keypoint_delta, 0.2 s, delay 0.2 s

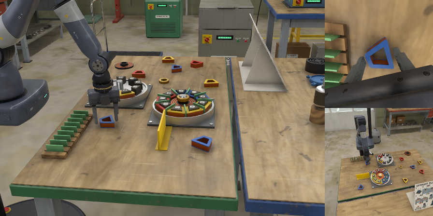R -228 616 1207, 0 100 0, 96 0 28, 65. Base. Camera 641, -1 43 90, 100 3 0

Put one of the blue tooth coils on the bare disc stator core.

R500503500519500507479500495 B500500500
